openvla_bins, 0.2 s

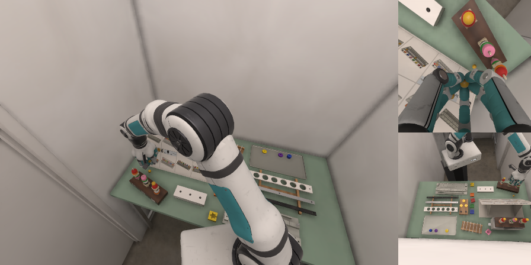R -246 142 809, 2 64 77, -82 -43 38, 12, tips 0 -14 146, 14 -4 146, 8 11 146, -9 11 146, -14 -5 146. Base. Camera 877, 0 -70 -72

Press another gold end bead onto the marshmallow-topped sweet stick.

115 142 113 128 128 128 0 128 128 128 128 128 128 128 128 128 128 128 128 128 128 128 128 128 128
